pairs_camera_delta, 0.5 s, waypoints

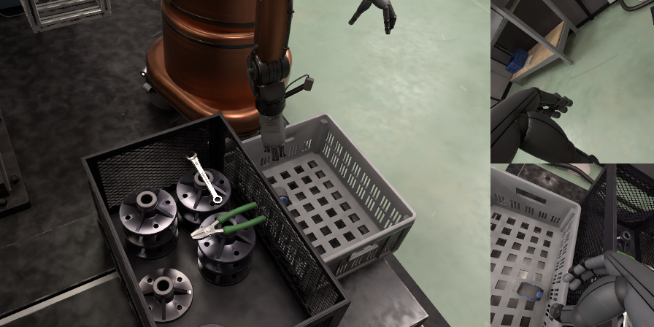R 80 -45 1148, 12 29 95, -2 96 -29, 29, tips 12 19 104, 20 60 105, 5 61 105, -8 34 56. L 333 -368 1306, -7 64 77, -96 -26 13, 81, tips 13 10 103, 18 -89 104, 3 -89 105, -11 -90 102. Camera 1311, 7 -64 -77

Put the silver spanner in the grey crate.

R: position x=-62 y=-26 z=-43 rotation rx=+11.8 ry=+14.7 rz=+11.0 grip=+1 thumb thumb_x=+0 thumb_y=+0 thumb_z=+0 index index_x=+0 index_y=+0 index_z=+0 middle middle_x=+0 middle_y=+0 middle_z=+1 ring ring_x=+0 ring_y=+0 ring_z=+1 | L: position x=+0 y=+0 z=+0 rotation rx=+0.1 ry=+0.1 rz=-0.1
